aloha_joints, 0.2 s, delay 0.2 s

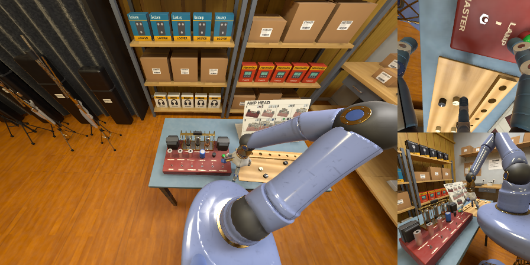R joints 63 36 56 144 -68 33 69, 324 -60 78, 0 -1 -100, 95 -30 0, 139, tips 0 -79 147, 66 37 148, -68 39 147. Torso joints 597. Base. Head 0 52. Camera 15 150 794, 61 0 -79, 0 -100 0
[1.102, 0.631, 0.977, 2.521, -1.187, 0.568, 1.201, 0.98, 0.000, -0.079, 0.147, 0.066, 0.037, 0.148, -0.068, 0.039, 0.147, 0.597, 0.000, 0.000, 0.000, 0.001, 0.909]

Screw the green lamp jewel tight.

[1.177, 0.579, 1.077, 2.542, -1.117, 0.563, 1.079, 0.75, 0.000, -0.064, 0.147, 0.051, 0.029, 0.146, -0.051, 0.029, 0.147, 0.597, 0.000, 0.000, 0.001, 0.001, 0.909]
